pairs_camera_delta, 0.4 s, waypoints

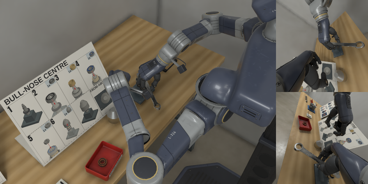R 42 -14 1290, -4 66 75, -94 23 -25, 12, tips 15 31 124, 23 58 125, 4 58 125, -10 43 56, -22 42 51. L -71 0 1201, -23 52 82, -24 79 -56, 18, tips 17 -24 106, 17 -70 108, 6 -44 75, -10 -40 66, -21 -39 59. Base. Camera 1077, 0 -67 -75

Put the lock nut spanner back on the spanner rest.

R: position x=+2 y=+0 z=-1 rotation rx=+0.0 ry=-0.1 rz=-0.1 grip=-12 thumb thumb_x=+6 thumb_y=+35 thumb_z=-16 index index_x=-3 index_y=-16 index_z=-7 middle middle_x=+1 middle_y=-16 middle_z=-8 ring ring_x=+0 ring_y=+0 ring_z=+0 little little_x=+1 little_y=+0 little_z=+0 | L: position x=+1 y=+0 z=+0 rotation rx=+0.0 ry=-0.1 rz=+0.1 grip=-1 thumb thumb_x=+0 thumb_y=+0 thumb_z=+0 index index_x=+0 index_y=-1 index_z=+1 middle middle_x=+0 middle_y=+0 middle_z=+0 ring ring_x=+0 ring_y=+0 ring_z=+0 little little_x=+0 little_y=+0 little_z=+0 | base forward=+0 left=+0 turn_left=+0.0
